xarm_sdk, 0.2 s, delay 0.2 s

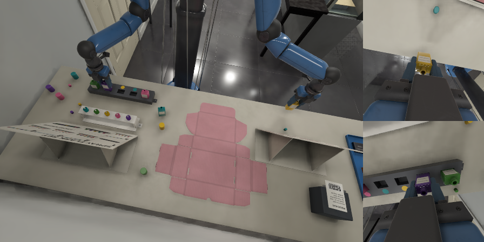R 389 -373 79, 0 0 -100, 0 -100 0, 37. L 298 656 89, 0 0 -100, 3 -100 0, 37. Base. Camera 892 94 827, -44 -3 -90, -18 98 6
right.set_servo_cartesian([388.9, -372.7, 79.4, -179.9, -0.2, 0.2])
right.set_gripper_position(337)
left.set_servo_cartesian([297.6, 655.6, 89.0, 179.9, 0.2, 1.6])
left.set_gripper_position(338)
base.move(0.0, 0.0, 0.0)

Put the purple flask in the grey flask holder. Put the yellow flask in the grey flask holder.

right.set_servo_cartesian([388.8, -372.6, 74.1, -179.8, -0.3, 0.2])
right.set_gripper_position(255)
left.set_servo_cartesian([297.7, 655.6, 89.2, 179.9, 0.2, 1.6])
left.set_gripper_position(256)
base.move(0.0, 0.1, 0.0)
